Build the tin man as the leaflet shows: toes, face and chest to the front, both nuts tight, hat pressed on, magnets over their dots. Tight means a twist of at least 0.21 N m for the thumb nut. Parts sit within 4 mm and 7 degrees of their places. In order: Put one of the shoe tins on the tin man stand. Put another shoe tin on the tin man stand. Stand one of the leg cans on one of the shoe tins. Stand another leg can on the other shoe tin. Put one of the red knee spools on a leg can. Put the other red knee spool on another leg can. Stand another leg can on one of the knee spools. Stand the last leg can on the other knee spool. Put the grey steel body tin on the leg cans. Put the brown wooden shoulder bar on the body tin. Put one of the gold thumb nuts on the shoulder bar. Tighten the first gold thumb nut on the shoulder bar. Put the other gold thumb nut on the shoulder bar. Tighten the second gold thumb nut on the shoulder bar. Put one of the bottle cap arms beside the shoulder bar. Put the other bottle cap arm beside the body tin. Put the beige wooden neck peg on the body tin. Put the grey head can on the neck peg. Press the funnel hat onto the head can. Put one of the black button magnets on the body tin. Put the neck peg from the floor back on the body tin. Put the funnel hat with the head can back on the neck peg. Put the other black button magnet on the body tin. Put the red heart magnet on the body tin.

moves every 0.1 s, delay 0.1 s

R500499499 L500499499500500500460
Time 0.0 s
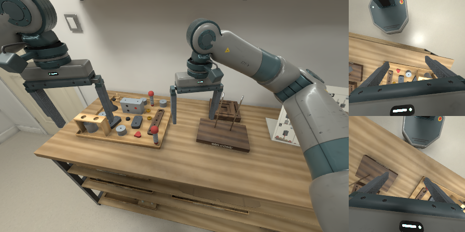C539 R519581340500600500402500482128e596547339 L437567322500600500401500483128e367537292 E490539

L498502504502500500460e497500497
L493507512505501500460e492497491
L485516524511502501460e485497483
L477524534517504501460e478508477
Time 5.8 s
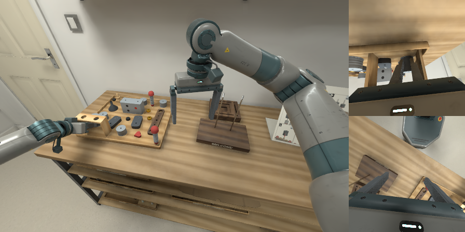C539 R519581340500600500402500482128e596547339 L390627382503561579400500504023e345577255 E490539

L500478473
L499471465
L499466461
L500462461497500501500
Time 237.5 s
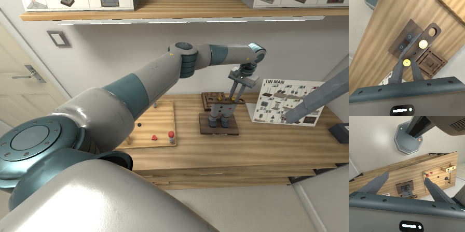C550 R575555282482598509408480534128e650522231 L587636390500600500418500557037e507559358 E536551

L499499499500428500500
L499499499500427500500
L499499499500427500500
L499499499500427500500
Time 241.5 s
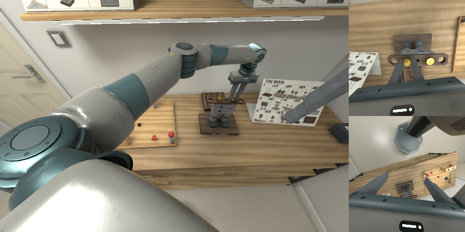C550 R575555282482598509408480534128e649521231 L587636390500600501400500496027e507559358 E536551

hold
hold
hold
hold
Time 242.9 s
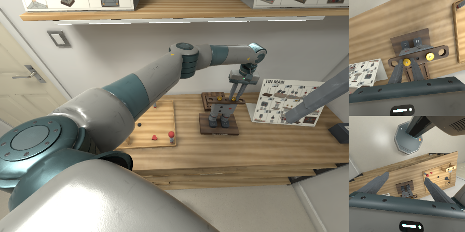C550 R575555282482598509408480534128e650522231 L587636390500600501401500514027e508559358 E536551

hold
L498498499
hold
hold
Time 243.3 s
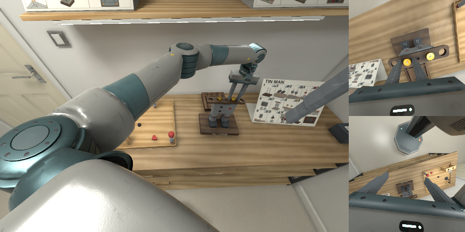C550 R575555282482598509408480534128e650522231 L587636390500600501401500515038e508559358 E536551

hold
hold
L495489501
L491479504
L482469508
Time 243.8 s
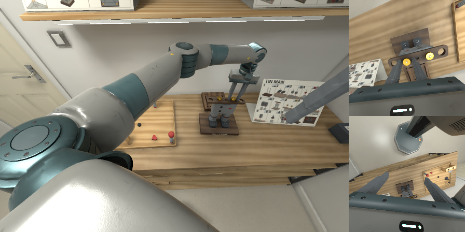C550 R575555282482598509408480534128e649522231 L586634391500600501401500515038e506557359 E536551

L472469510500500500516
L458479514500499500500
L446491517501498500500
L436503518501497500500
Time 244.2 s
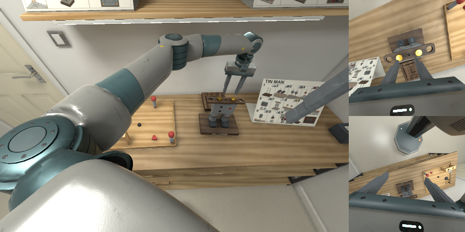C550 R575555282482598509408480534128e649522231 L576626395500600501401500514054e495553365 E536551

L431510518502497500500
L429513518502496500500
L429514518502495501500
L429515519503494501500
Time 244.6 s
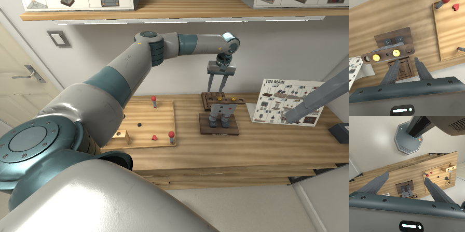C551 R575555282482598509408480534128e650522231 L554630401500600504401500510054e473555370 E536551

L428516519504493501500
L428516518505491501500
L429516518506490501500
L429517518507489501500
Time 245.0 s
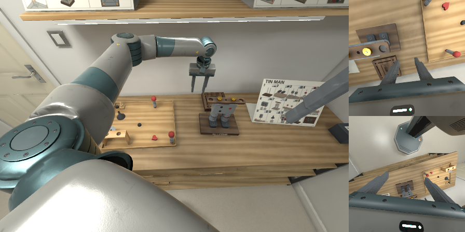C551 R575555282482598509408480534128e650522231 L531636407499600509400498501054e452556372 E536551

L429517517507488501500
L428519516508487501500
L428520516508486501500
L428520515509486501500
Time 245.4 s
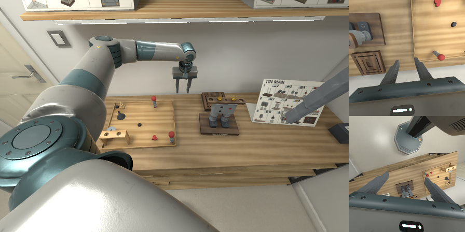C551 R575555282482598509408480534128e650522231 L508642413496598517401498487054e433558369 E536551

L428520515509486502500
L429521514509486502500e457504486
L430522514509486502500e459502485
L432524514508487501500
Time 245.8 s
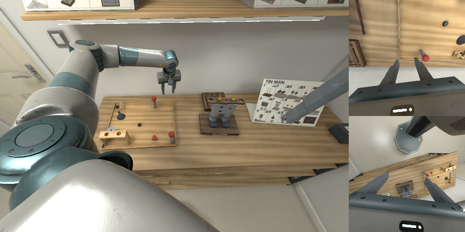C551 R575555282482598509408480534128e650522231 L486649419491596526404498472054e418560364 E536551

L437523514507489501500
L448521514506492501500
L461518513504494501500
L476514511
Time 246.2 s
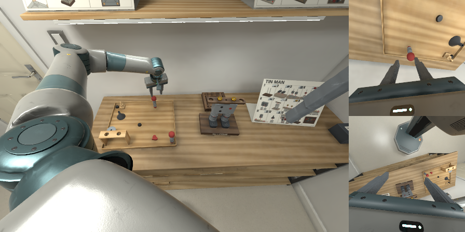C550 R575555282482598509408480534128e651522231 L468657423487594531408500462054e409561360 E536551

L486510508
L493505505
hold
hold
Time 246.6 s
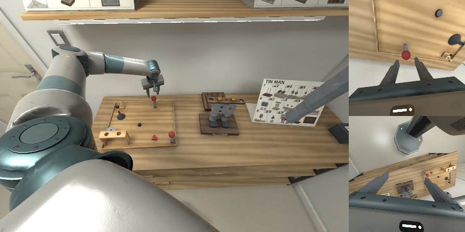C551 R575555282482598509408480534128e650522231 L464660426486594531408500460054e408562360 E536551

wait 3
L501498498
L502498498
hold
hold
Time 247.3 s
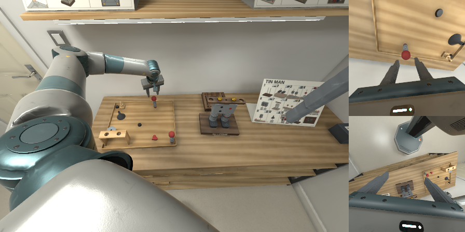C551 R575555282482598509408480534128e650522231 L464660426486594532408500460054e408562360 E536551

hold
hold
L501506499
L501514500
L501520500
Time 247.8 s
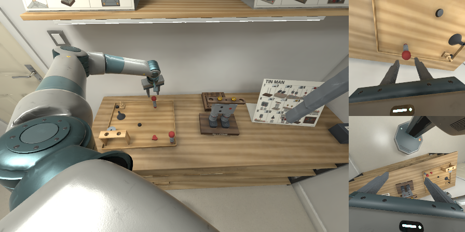C550 R575555282482598509408480534128e650522231 L464661426486594532408500460054e409563360 E536551

L500520500
L501517499
L500512499
L500507498
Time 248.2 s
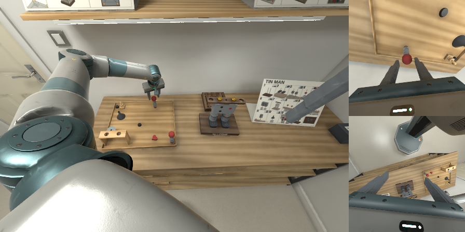C551 R575555282482598509408480534128e650522231 L464668426486594531408500460054e411566360 E536551

L500502499
hold
hold
L500499499501500500472
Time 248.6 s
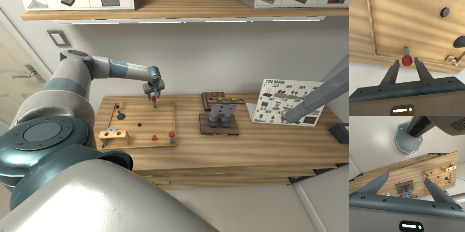C550 R575555282482598509408480534128e650522231 L464669426486594532408500460054e411566361 E536551

hold
L500498498
L500498498500500500500
hold
hold
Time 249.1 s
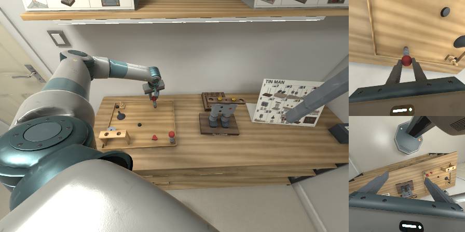C551 R575555282482598509408480534128e650522231 L464669426486594532408500460034e411566360 E536551

hold
L509492495500502500500
L519485492500505500500
L534475487500510500500
L545467483500514500500
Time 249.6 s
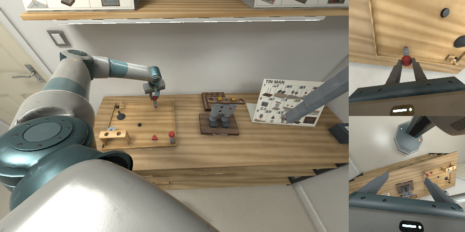C551 R575555282482598509408480534128e650522231 L468666425487594532407500463034e412565361 E536551

L552461480500518500500e513486508
L556458478500521500500
L557457478500523500500
L558458477500525500500
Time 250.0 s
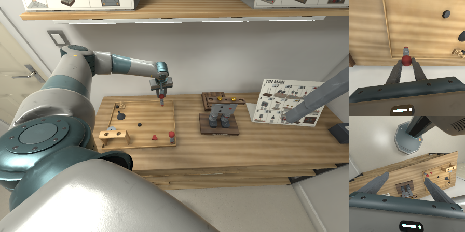C551 R575555282482598509408480534128e650522231 L484654419494594535402500482034e415561363 E536551

L559458478500526500500
L559458478500527500500
L559458477500527500500
L559458477500528500500
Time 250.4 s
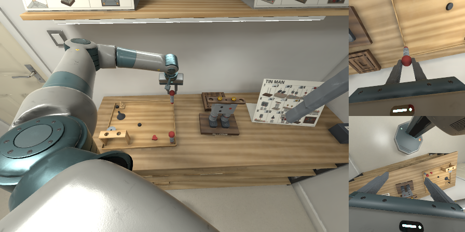C551 R575555282482598509408480534128e650522231 L503641413504594535401500511034e421557366 E536551

L558458476500528500500e530483510
L558457476500528500500e532480510
L558457476500527500500e532481509
L557457476500526500500e534482509
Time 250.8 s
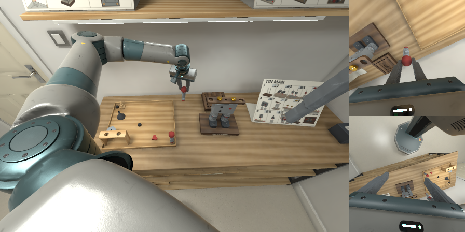C550 R575555282482598509408480534128e650522231 L521628405514594532409500541034e430551369 E536551

L557457476500525500500
L557457476500524500500
L556458476500522500500
L552460477500520500500
